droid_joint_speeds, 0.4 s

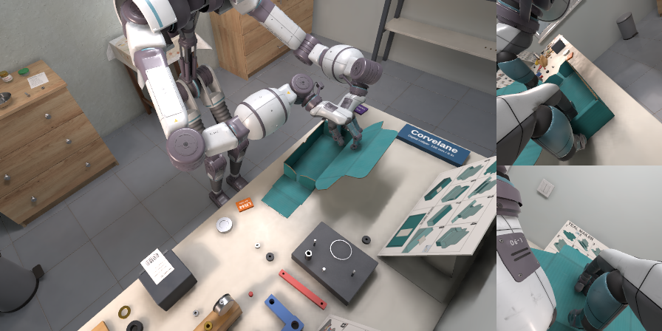R joints 77 27 -81 110 -2 -85 84, 740 41 124, 47 -3 -88, 88 -4 47, 37, tips 22 29 153, 30 85 154, 6 88 155. L joints 49 31 -28 98 71 -85 -62, 666 139 39, 14 -1 -99, 5 100 0, 4, tips 21 -48 151, 29 -72 153, 6 -71 153. Torso joints 511. Base. Camera 1032 -675 907, -49 41 -77, 73 67 -10

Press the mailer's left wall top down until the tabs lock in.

[-0.01, 0.02, -0.01, 0.19, -0.01, -0.17, 0.01, 0.68, 0.000, 0.000, 0.000, 0.000, 0.003, 0.001, 0.000, -0.003, 0.000, 0.00, 0.00, 0.00, 0.00, 0.00, 0.00, 0.00, 1.00, 0.000, 0.000, 0.000, 0.000, 0.000, 0.000, 0.000, 0.000, 0.000, 0.000, 0.000, 0.000, 0.000]
